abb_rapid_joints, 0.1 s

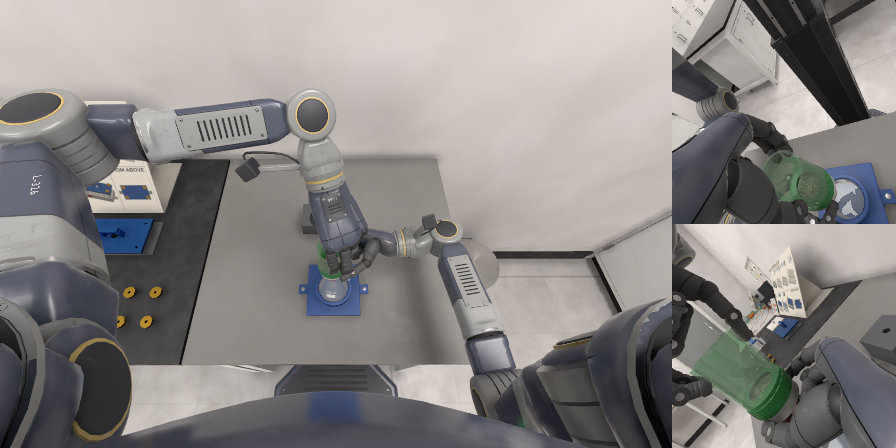R joints 76 11 -85 82 94 -87 -12, 318 2 154, -67 73 -15, 74 67 0, 30, tips 15 17 124, 15 78 125, 6 45 63, -10 43 56, -22 42 51. L joints 20 86 -94 93 123 -84 -88, 312 8 235, 0 -1 -100, 93 37 -1, 47, tips 15 -13 124, 24 -75 125, 6 -76 125, -10 -43 56, -22 -42 51. Torso joints 711. Base. Head 0 60. Camera 100 0 705, 50 0 -87, 0 -100 0
T_ROB_R: MoveAbsJ [76.3,10.7,-84.6,82.4,94.0,-87.2,-11.6], vmax, fine, tool0;
T_ROB_R: g_MoveTo 29.8;
T_ROB_R: Set_thumb [15.3,16.7,124.3];
T_ROB_R: Set_index [15.0,78.5,125.3];
T_ROB_R: Set_middle [6.3,44.5,63.1];
T_ROB_R: Set_ring [-9.8,43.0,56.0];
T_ROB_R: Set_little [-21.9,41.8,50.6];
T_ROB_L: MoveAbsJ [20.0,85.8,-94.0,93.2,122.9,-83.6,-88.4], vmax, fine, tool0;
T_ROB_L: g_MoveTo 47.5;
T_ROB_L: Set_thumb [15.1,-12.9,124.3];
T_ROB_L: Set_index [23.6,-74.8,125.3];
T_ROB_L: Set_middle [6.2,-75.9,125.1];
T_ROB_L: Set_ring [-9.9,-43.3,55.8];
T_ROB_L: Set_little [-21.7,-41.8,50.8];
Set_torso [710.7];
Set_base [0.0,0.0,0.0];
Set_head [0.0,60.0];

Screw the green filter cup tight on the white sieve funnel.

T_ROB_R: MoveAbsJ [76.2,10.8,-84.5,82.7,94.0,-87.2,-11.4], vmax, fine, tool0;
T_ROB_R: g_MoveTo 14.4;
T_ROB_R: Set_thumb [14.7,48.7,115.3];
T_ROB_R: Set_index [18.1,47.1,116.9];
T_ROB_R: Set_middle [6.3,44.1,63.2];
T_ROB_R: Set_ring [-10.0,42.4,55.9];
T_ROB_R: Set_little [-21.5,41.8,50.5];
T_ROB_L: MoveAbsJ [11.3,87.0,-94.2,87.3,122.7,-95.1,-104.2], vmax, fine, tool0;
T_ROB_L: g_MoveTo 32.4;
T_ROB_L: Set_thumb [17.2,-45.8,116.3];
T_ROB_L: Set_index [22.6,-57.7,121.4];
T_ROB_L: Set_middle [5.9,-58.7,120.0];
T_ROB_L: Set_ring [-10.2,-42.7,56.1];
T_ROB_L: Set_little [-21.4,-41.8,51.2];
Set_torso [708.7];
Set_base [-0.3,-0.1,0.0];
